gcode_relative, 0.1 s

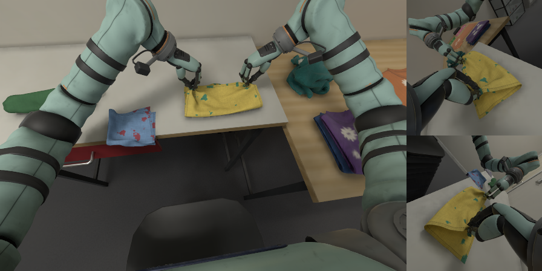R 524 -214 903, -1 3 -100, 0 100 3, 0, tips 13 39 102, 19 46 105, 6 45 105. L 522 -29 904, 0 -2 -100, 0 100 -2, 0, tips 14 -41 102, 18 -48 106, 2 -39 102. Base. Head -8 50. Camera 193 -12 1244, 43 -9 -90, -13 -99 3

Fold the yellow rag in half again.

T1 G91 G1 X5.1 Y0.0 Z-3.5
T2 G91 G1 X5.1 Y0.0 Z-4.3
